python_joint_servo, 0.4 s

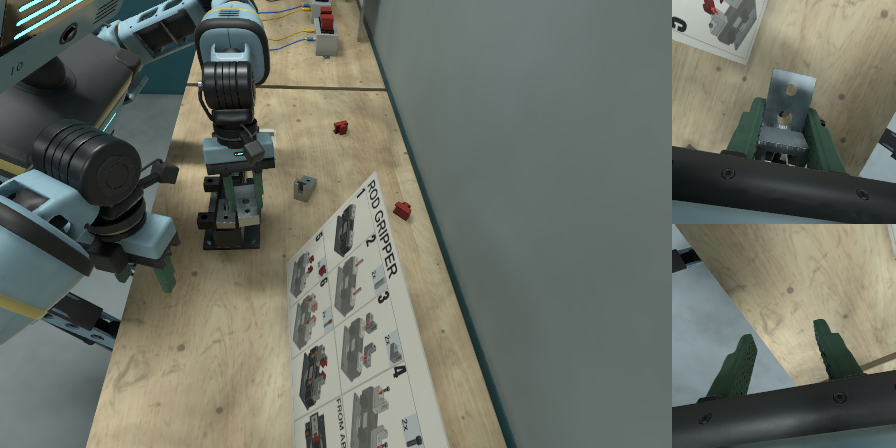R joints 157 64 -94 126 -59 104 -15, 356 -282 212, -1 0 -100, 99 -17 -1, 56. L joints 147 8 -96 93 -67 72 10, 456 -83 169, 8 -25 -96, -96 -30 0, 36. Torso joints 357. Base. Camera 590 -573 694, 5 65 -75, 100 3 9
right.servo_j([2.748, 1.117, -1.632, 2.197, -1.021, 1.823, -0.258])
right.gripper.move(0.056)
left.servo_j([2.564, 0.144, -1.679, 1.622, -1.164, 1.253, 0.178])
left.gripper.move(0.036)
torso.move(0.357)
base.move(0.000, 0.000, 0.000)

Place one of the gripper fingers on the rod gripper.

right.servo_j([2.744, 1.118, -1.634, 2.192, -1.026, 1.823, -0.265])
left.servo_j([2.562, 0.139, -1.679, 1.612, -1.163, 1.255, 0.173])
left.gripper.move(0.026)
base.move(-0.049, 0.042, 0.000)
